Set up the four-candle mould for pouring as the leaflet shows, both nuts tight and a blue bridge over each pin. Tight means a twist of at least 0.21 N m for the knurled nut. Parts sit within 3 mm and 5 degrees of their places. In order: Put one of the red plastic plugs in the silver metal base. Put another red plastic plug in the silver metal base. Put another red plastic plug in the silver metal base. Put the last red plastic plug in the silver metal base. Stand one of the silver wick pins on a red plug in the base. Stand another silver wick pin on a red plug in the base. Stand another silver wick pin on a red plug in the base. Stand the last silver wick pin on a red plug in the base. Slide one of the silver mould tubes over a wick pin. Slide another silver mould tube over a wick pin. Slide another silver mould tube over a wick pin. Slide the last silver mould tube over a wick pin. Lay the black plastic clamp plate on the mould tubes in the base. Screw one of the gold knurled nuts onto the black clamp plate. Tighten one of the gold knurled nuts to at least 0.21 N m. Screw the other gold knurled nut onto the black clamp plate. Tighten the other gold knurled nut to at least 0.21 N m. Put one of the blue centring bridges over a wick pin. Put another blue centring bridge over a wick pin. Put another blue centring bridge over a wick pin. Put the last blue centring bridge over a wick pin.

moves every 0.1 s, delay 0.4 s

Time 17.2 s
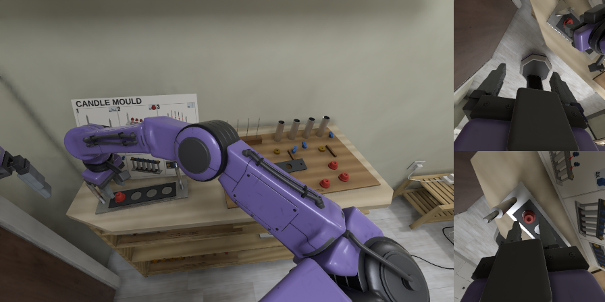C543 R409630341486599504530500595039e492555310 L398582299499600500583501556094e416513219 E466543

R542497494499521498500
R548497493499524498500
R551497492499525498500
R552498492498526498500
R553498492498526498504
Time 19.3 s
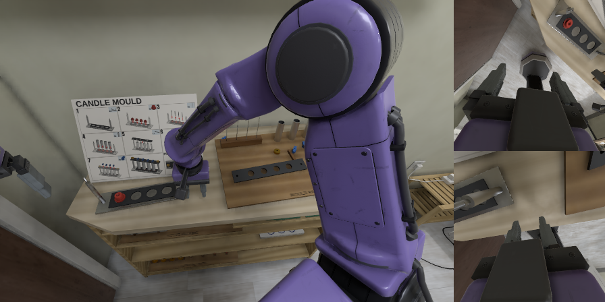C543 R479628337499600504600501502040e526513295 L398582299499600500583501556094e416513219 E466543

R549500508497526500504
R550501509498526500500
R550502509498526500497
R551501508498526501500
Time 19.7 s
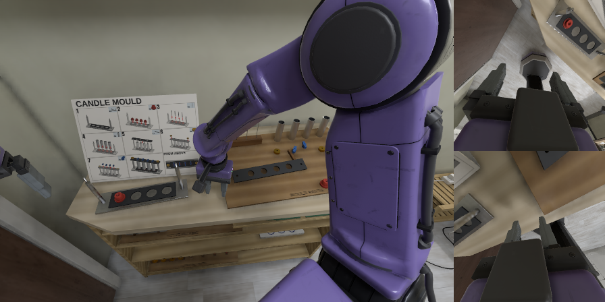C543 R495628339500600502597501474040e532510294 L398582299499600500583501556094e416513219 E466543

R550500507498526501500e521497500
R549499507498527501500e521498499
R549500508499527501500
R548501509499526501500
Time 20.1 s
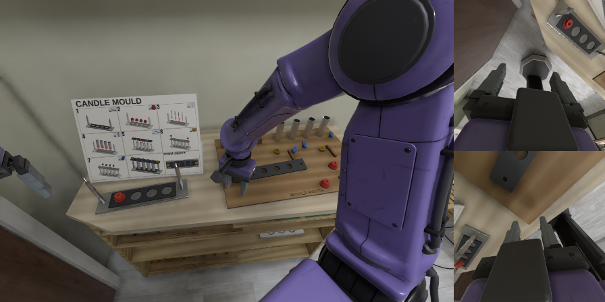C543 R511628342499600499585501448041e538509294 L398582299499600500583501556094e416513219 E466543

R548501510499526501504
R548500510499526501500
R549500509499526501500e508501503
R550500509499526501500e500501504
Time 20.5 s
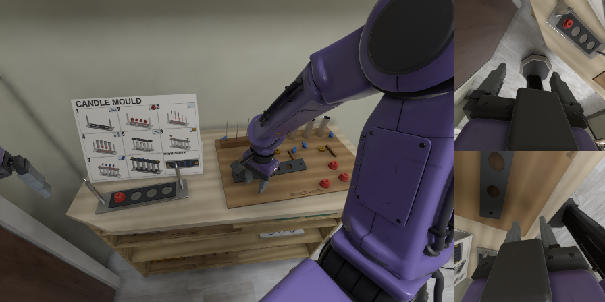C543 R527628344497600498566501425041e545508293 L398582299499600500583501556094e416513219 E466543

R550500509499526501500e494503508
R549500510499526501500e491504511
R549500510500526502500e490506514
R550500510500526502503e490507516
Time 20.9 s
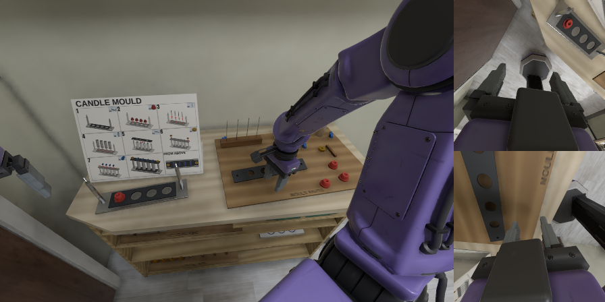C543 R542628347494600498543501410045e549508294 L398582299499600500583501556094e416513219 E466543

R550499510500526502500e491509519
R550499510500526501495e498510519
R550499510500526501500e507509518
R550499509501526501500e515508516
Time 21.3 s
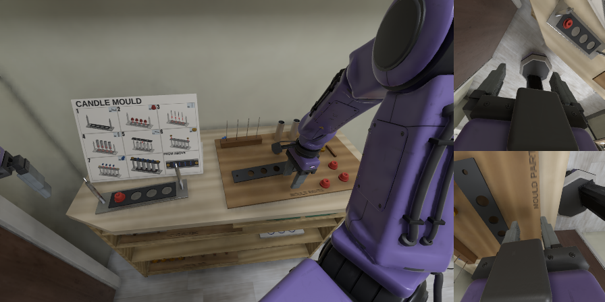C543 R558628350491600499515500401046e547510298 L398582299499600500583501556094e416513219 E466543

R550499509501526502500
R547501508501524502500
R537505507501519501500
R525509505500512500500
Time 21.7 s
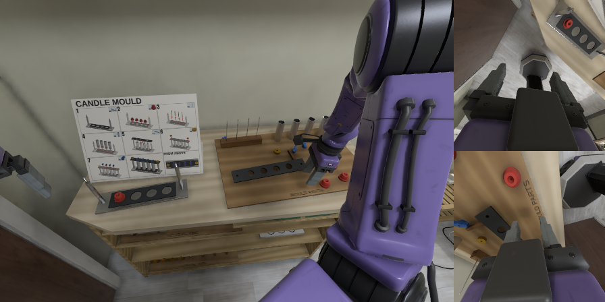C543 R574628353489599501487500401043e548513304 L398582299499600500583501556094e416513219 E466543

R513508503
R505505501500503499500
hold
hold
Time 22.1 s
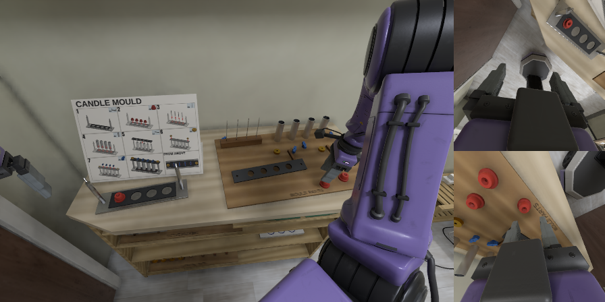C543 R587629356488599505463500407043e554516308 L398583299499600500583501556094e415513219 E466543

hold
hold
R500500500
hold
